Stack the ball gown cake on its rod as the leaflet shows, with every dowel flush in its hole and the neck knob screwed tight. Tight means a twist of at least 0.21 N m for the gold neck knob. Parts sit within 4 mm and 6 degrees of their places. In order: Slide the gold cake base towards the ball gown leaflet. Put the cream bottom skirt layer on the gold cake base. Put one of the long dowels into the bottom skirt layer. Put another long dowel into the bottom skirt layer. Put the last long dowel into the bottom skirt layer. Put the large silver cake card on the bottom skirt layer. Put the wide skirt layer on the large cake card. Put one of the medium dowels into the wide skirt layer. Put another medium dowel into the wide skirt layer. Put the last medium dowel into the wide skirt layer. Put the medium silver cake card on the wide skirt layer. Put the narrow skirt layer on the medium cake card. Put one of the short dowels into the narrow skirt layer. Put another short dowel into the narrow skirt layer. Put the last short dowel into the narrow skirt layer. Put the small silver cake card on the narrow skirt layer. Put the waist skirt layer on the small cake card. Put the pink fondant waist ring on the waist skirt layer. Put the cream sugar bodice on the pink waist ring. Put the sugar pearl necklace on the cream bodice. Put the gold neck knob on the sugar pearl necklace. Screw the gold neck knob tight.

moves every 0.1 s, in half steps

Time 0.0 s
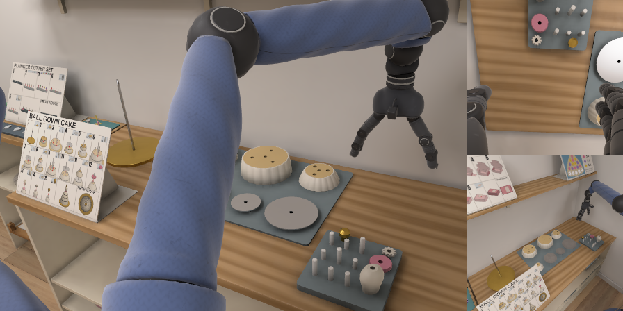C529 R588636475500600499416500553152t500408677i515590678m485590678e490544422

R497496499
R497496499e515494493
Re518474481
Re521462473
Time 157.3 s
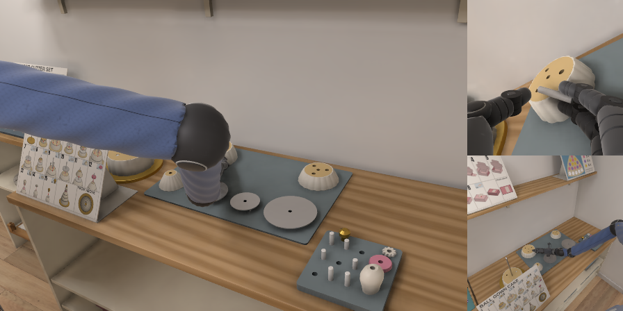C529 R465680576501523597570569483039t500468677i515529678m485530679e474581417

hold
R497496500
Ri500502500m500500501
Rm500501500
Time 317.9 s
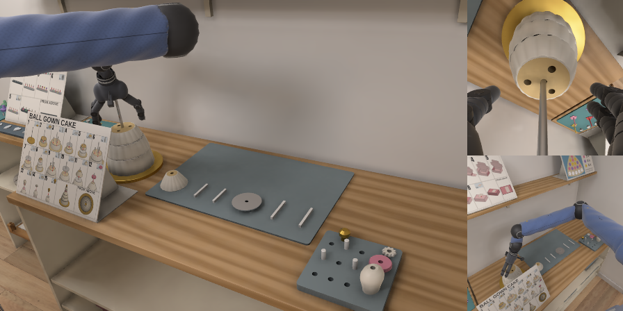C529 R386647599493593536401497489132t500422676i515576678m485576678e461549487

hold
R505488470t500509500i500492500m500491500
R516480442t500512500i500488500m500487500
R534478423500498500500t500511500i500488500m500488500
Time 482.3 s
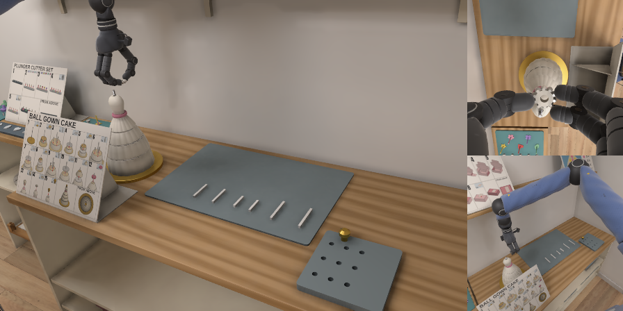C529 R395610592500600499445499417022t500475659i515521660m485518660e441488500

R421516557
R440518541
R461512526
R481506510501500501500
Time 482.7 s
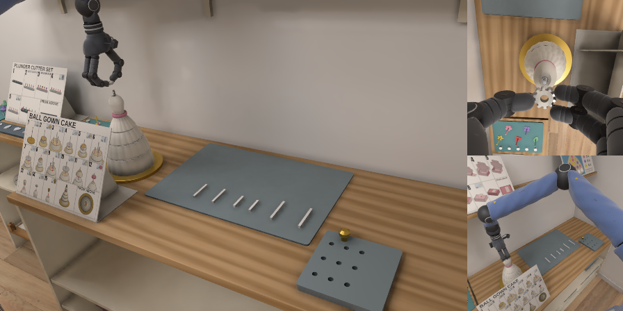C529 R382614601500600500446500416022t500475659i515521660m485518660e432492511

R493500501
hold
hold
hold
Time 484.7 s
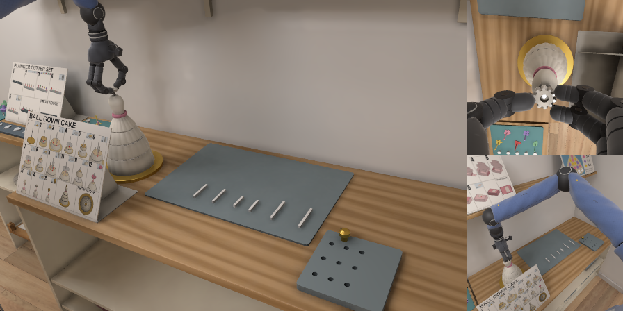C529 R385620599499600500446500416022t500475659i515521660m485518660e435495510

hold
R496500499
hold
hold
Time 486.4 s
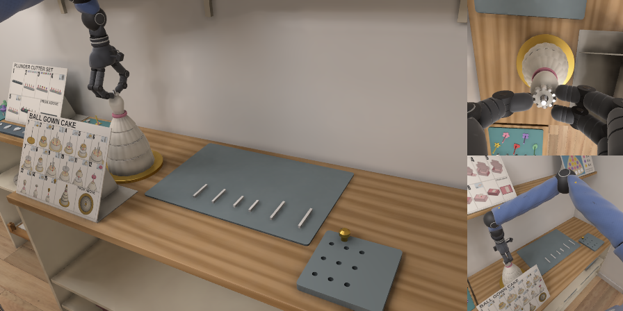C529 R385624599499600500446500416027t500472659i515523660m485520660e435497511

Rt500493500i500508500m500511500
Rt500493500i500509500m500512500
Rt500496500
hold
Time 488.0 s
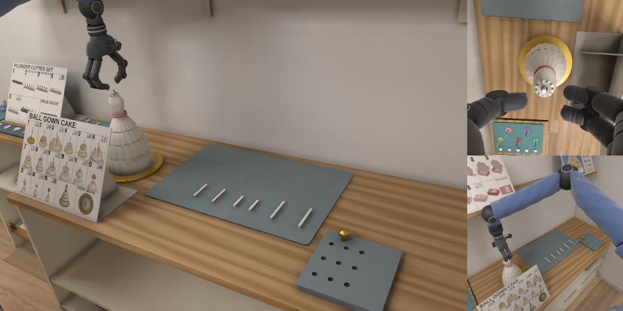C529 R386615599499600500446500416044t500466658i515533660m485532660e435492509

hold
hold
Rt500498503i500502503m500502503
Rt500487513i500514512m500515512
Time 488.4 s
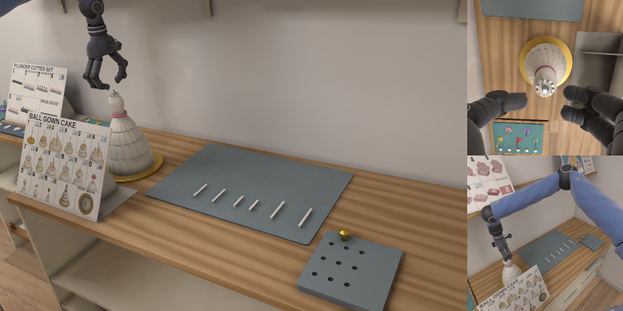C529 R386615600499600500446500416046t500465659i515533661m485533661e435492509

Rt500468519i500535519m500535519
Rt500455514i500543514m500543514
Rt500460505i500535506m500535506
Ri500518500m500518500
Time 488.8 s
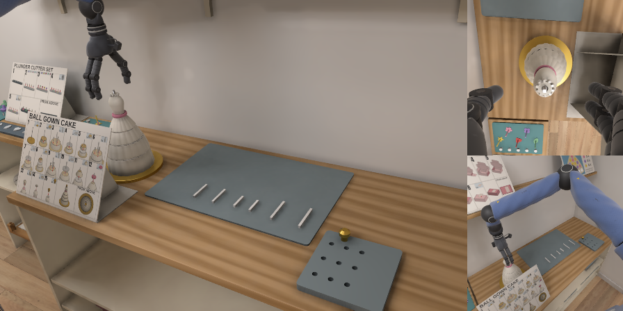C529 R386615600499600500446500416138t500419679i515579680m485579680e435492509

Rt500489498i500512498m500512498
hold
hold
R523494481t500508500i500491500m500491500
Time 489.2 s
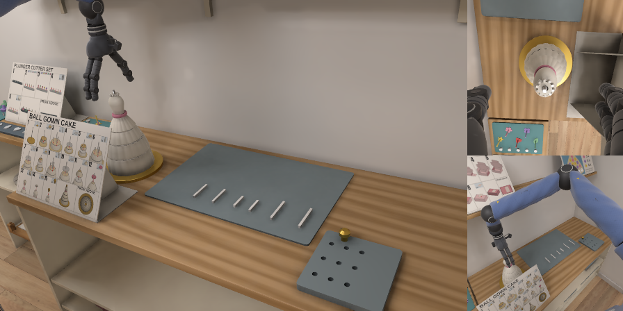C529 R386615600499600500446500416152t500408677i515590678m485590678e435492509

R550490463t500512500i500488500m500488500e535494461
R572494445500496500500t500511500i500489500m500489500e549492441
R582500435500494500500t500509499i500489499m500490499e555498433
R586506433500492500500t500507500i500489500m500489500e558502427
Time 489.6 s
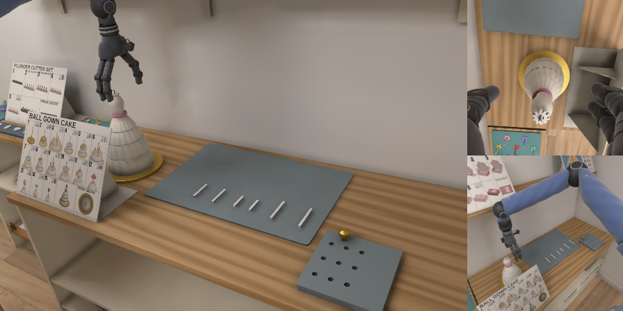C529 R398615591499600500448500415134t500421677i515577678m485577678e446490497

R586512433499490499500t500506500i500489500m500489500e553508432
R582516435499490499500t500506500i500488500m500488500e549510433
R582518435499490499500t500507500i500488500m500489500e546510430
R582520432499490499500t500508500i500488500m500489500e545512429
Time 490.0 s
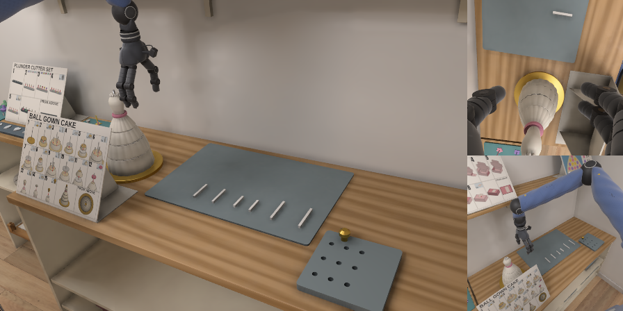C529 R417618577500600500454500411110t500429677i515562678m485562678e457491481

R582520432500490500500t500508500i500488500m500488500e544516427
R580520433500490500500t500509500i500488500m500488500e539516429
R582522432499490499500t500509500i500488500m500488500e537516428
R582524432499492499500t500510500i500488500m500488500e534518431
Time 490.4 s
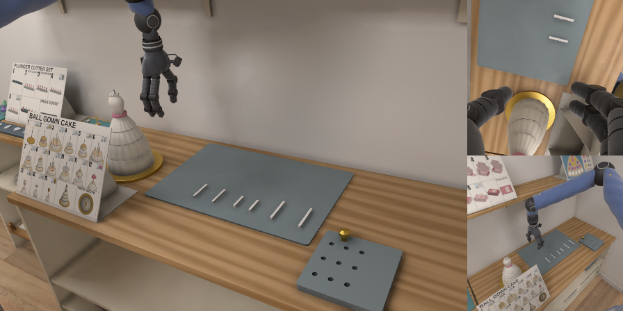C529 R438624561499600501462500408082t500441677i515545678m485546678e466494464

R580524433499492499500t500509500i500488500m500488500e534524428
R579524435500490500500t500510500i500495500m500489500e538550424
R582526432499490499500t500511500i500495500m500495500e537550420
R583528431499492499500t500512500i500496500m500496500e528536425
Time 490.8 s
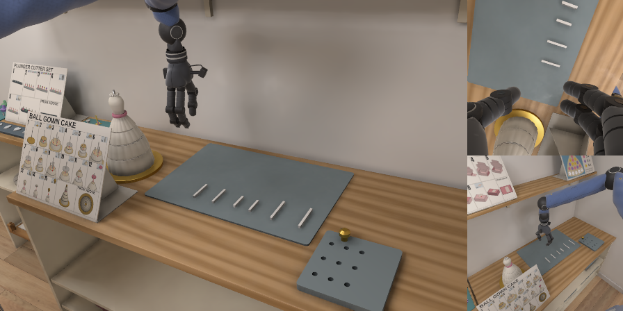C529 R456630546499600500469500405058t500454677i515536678m485534678e474501447

R580526433500492497500t500513500i500496500e521526432
R579526435500490497500t500504499i500496499m500495499
R579526435499490499500t500512496i500489497m500489497e521546430
R579526435500492500500t500503500i500499500m500501500
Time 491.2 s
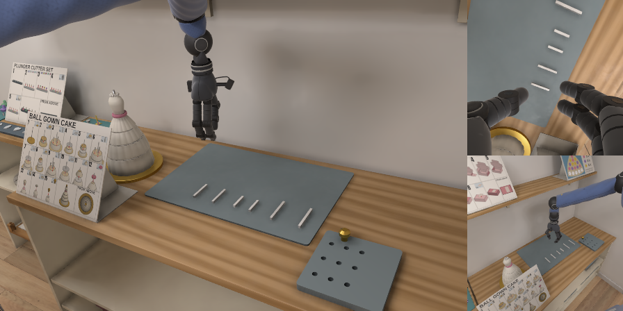C529 R474636532499600500475500403040t500466676i515529677m485528677e478508432

R582528432500492500500t500501501i500503501m500504501
R582528432500490497500
R579528432500490497500e508538445
R579526435500490497500e507542446
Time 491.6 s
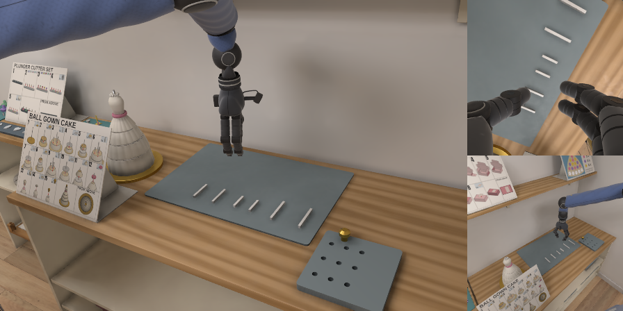C529 R492643518499600500482500402042t500467677i515531678m485531678e480515418

R579526435499490499500
R579528432499492499500
R580528433500492497500
R580530433501490499500e502538462
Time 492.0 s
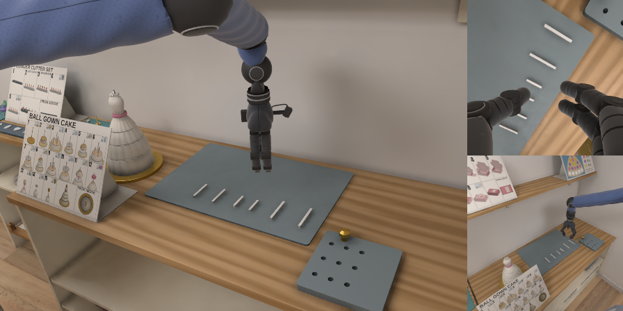C529 R510650503499600500489500401042t500467677i515531678m485531678e481520408

R579530432500490500500e502540470
R579532432499490499500
R579532435500490497500
R579534435500490497500
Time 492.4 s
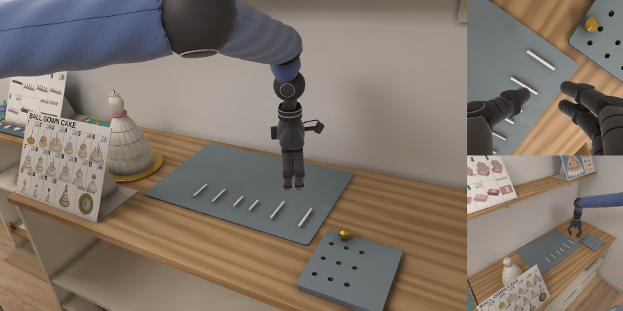C529 R526656491498600500496500400042t500467677i515531678m485531678e481527401

R577534433500490497500e502538490
R577536436500488497500e501538501
R575542436500488497500e504528513
R570546440500492497500
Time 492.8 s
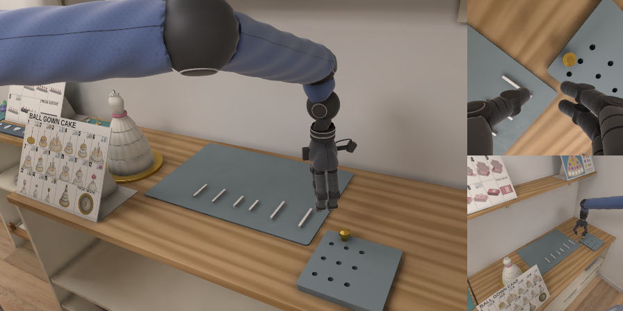C529 R546667475499600500506500400042t500467677i515531678m485531678e481533400

R563548447500496497500
R540546464e504544527
R520538481e502542523
R506520492e500532514
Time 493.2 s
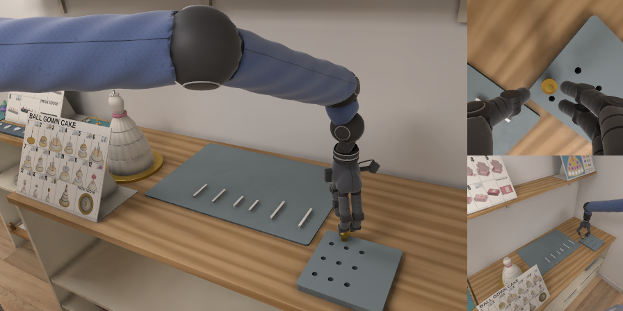C529 R556676467499600500507500400042t500467677i515531678m485532678e481539403

hold
hold
hold
hold
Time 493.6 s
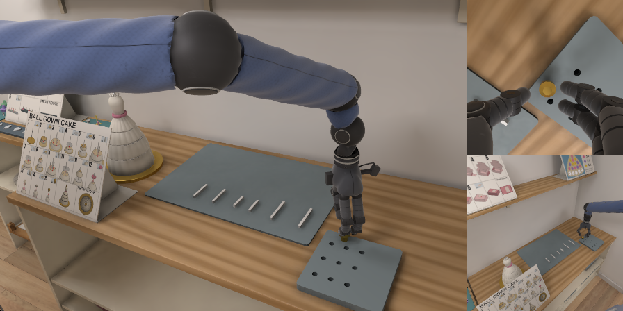C529 R556678467500600500507500400042t500467677i515531678m485532678e481540403

hold
R497496500
hold
R497494500
hold
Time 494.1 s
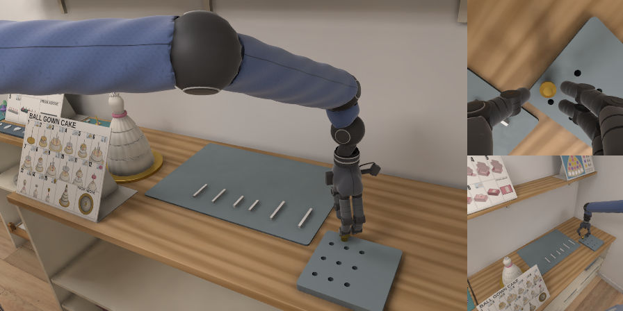C529 R556678467500600500507500400042t500467677i515531678m485532678e481540403

hold
hold
R497516497
R496534496
R494534497
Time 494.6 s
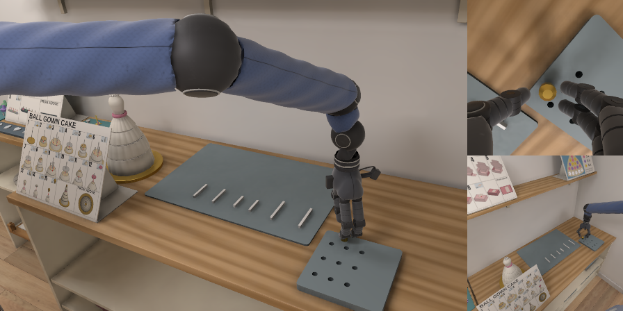C529 R557680467500600500507500400042t500467677i515531678m485532678e481542404

R496524499
R496510499
hold
hold
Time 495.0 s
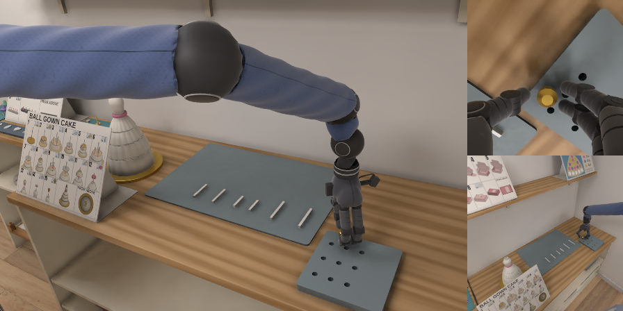C529 R556686466500600500507500400042t500467677i515531678m485532678e481544405

hold
hold
hold
R497496500t500509500i500492500m500492500
Rt500512500i500488500m500488500
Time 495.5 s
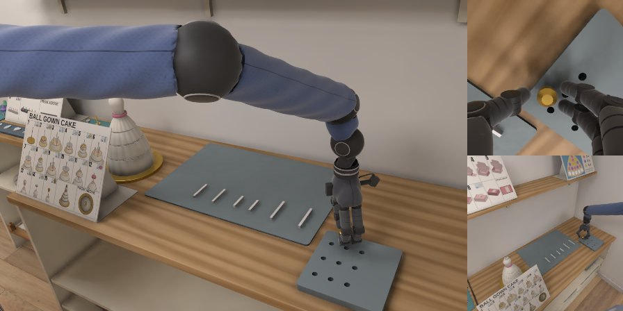C529 R556686466500600500507500400039t500469677i515530678m485530678e481544405

R499494499t500511500i500489500m500488500
Rt500508497i500494498m500494498
Rt500517493i500487495m500487495
Rt500525488i500481492m500481492
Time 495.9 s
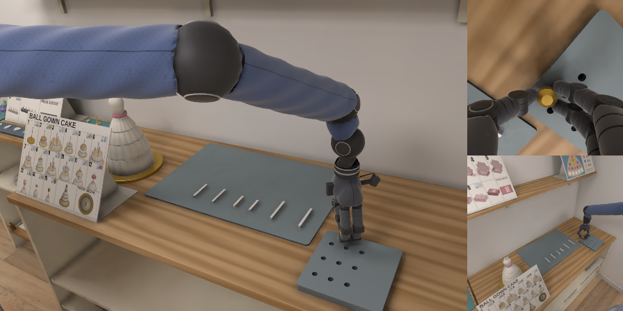C529 R557685466500600500507500400021t500478676i515521678m485521678e481544405

Rt500526488i500480492m500480492
Rt500525488i500480492m500480492
R496488499m500480492
R496480499t500522490m500482493
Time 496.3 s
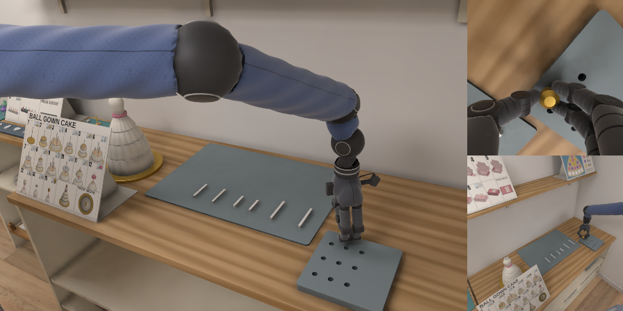C529 R557685466500600500507500400014t500483675i515518676m485519677e481544405

R497468500t500520491i500484494
R497460500
R497458500t500518492i500486495m500483494
R496462499t500517492i500487495m500484494
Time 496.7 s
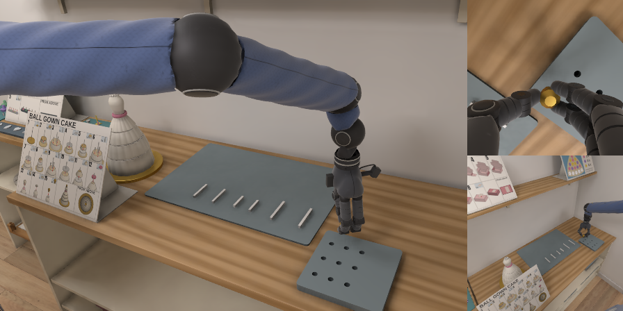C529 R557678466500600500507500400013t500483674i515517676m485519677e481541402

R496476499t500516493m500485494
R499488499i500488495
Rt500515494i500489496
Rm500486495
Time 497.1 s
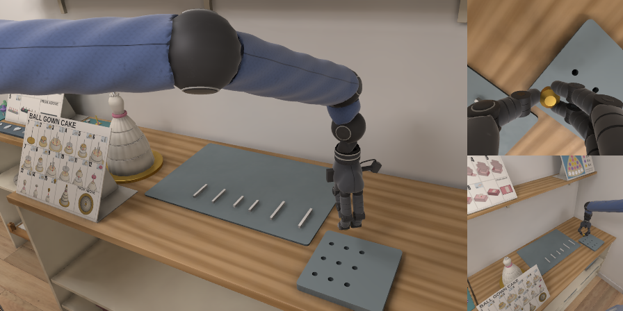C529 R557675466500600500507500400013t500483675i515517676m485519677e481540402

R493492501t500515494
R476472512
R457450528500496500500
R436440543500486500500t500513494i500490496m500487495
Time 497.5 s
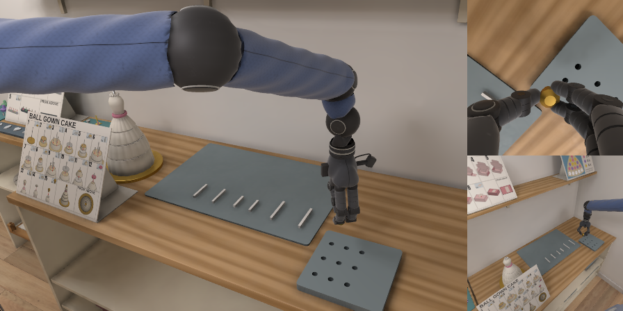C529 R553671469500600500508500400013t500483675i515517676m485519677e481537399

R423440553497474500500m500488495e501472504
R420446558497470500500t500513495i500491497e501474513
R417450564499468501500e501480518
R416454562497470503500e502482523
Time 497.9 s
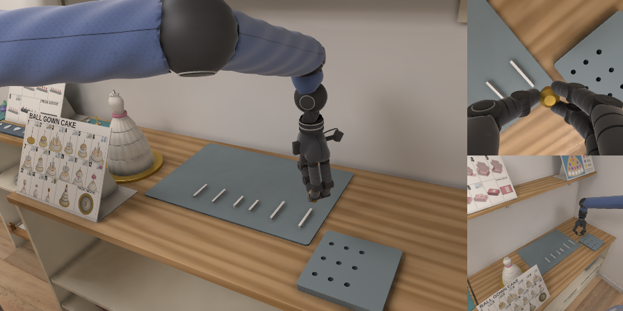C529 R536659481501600499529499404013t500482675i515517676m485518677e481531397

R414456564499470501500e502482528
R414458564499472501500
R413458562499472501500
R411458564499472501500
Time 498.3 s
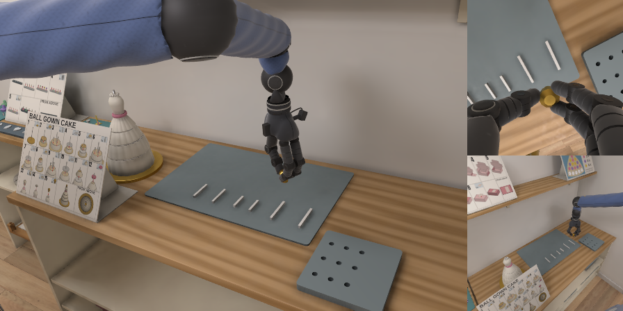C529 R519651495501600498548498412013t500482675i515517677m485518676e481527401

R413460565499472501500
R413462565499472501500t500512495m500489497e501478550
R413462565499474501500
R413460565499474501500
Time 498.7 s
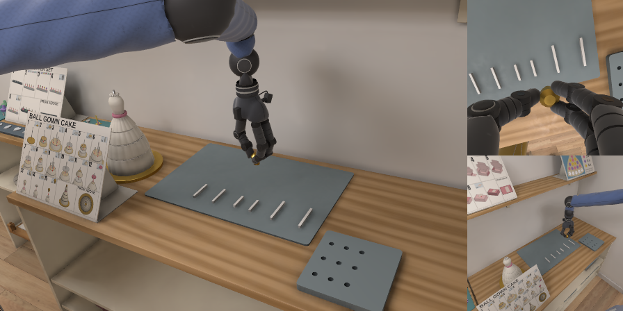C529 R500643509502600498565497424013t500482675i515517677m485518677e481522410

R413462565499474501500i500492497m500490496
R413464562497474500500
R411464564499474499500t500510496i500493498e495472566
R411464564500474500500e489450572
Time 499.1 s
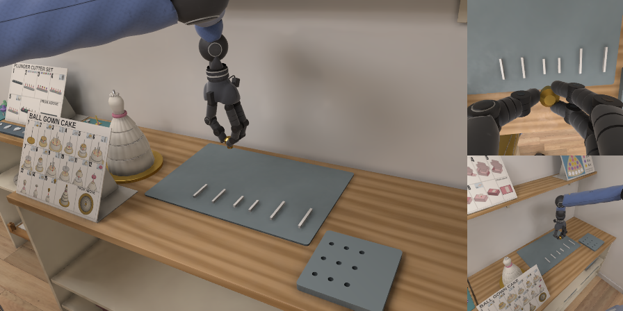C529 R484637521503600497577496437013t500482675i515517677m485518677e480517422

R413462565500474500500e486450575
R411462564499474501500i500493497m500491497e486466572
R411464564499474501500e486478569
R414466564500474500500e483480572
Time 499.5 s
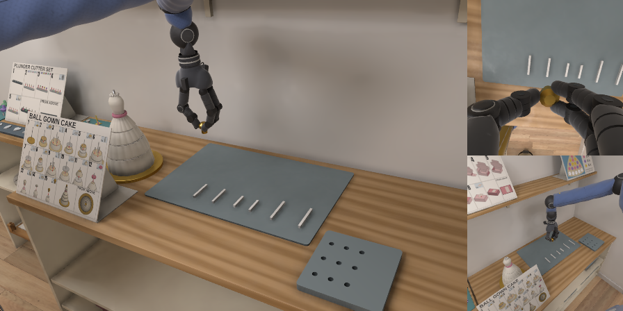C529 R464629536504600497589495455013t500482675i515517677m485518677e477508438

R414466564500474500500e475460577
R413466562499474499500e466446583
R411464564499474499500e465454581
R411464564500474500500e468470576
